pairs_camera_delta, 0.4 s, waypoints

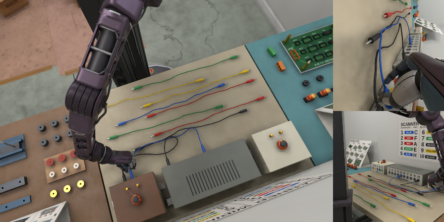R -144 227 916, 28 80 53, 91 -39 10, 8, tips 13 25 104, 13 54 105, 6 36 62, -8 34 55, -18 33 50. Base. Camera 965, -5 -36 -93

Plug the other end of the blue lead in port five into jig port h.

position x=+0 y=+0 z=+0 grip=-8 thumb thumb_x=+0 thumb_y=+6 thumb_z=+0 index index_x=+1 index_y=-7 index_z=+0 middle middle_x=+0 middle_y=+0 middle_z=+0 ring ring_x=+0 ring_y=+0 ring_z=+0 little little_x=+0 little_y=-1 little_z=+0 | base forward=+0 left=+0 turn_left=+0.0
